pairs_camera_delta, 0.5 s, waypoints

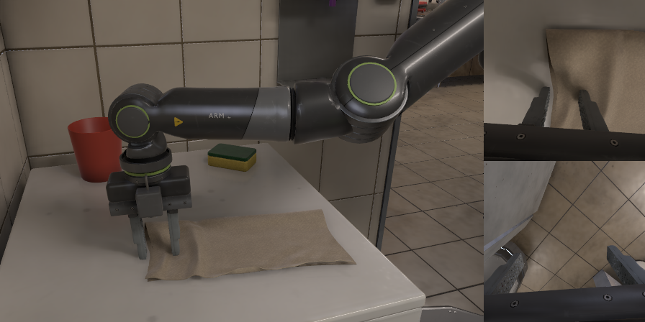R 501 -310 1652, 0 92 39, 46 -35 82, 110. L -124 129 646, 4 92 39, 99 -10 12, 37. Camera 386, 0 -92 -39

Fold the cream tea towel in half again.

R: position x=+0 y=+0 z=+0 | L: position x=+8 y=+1 z=+2 rotation rx=+0.2 ry=+0.8 rz=-1.1 grip=-9
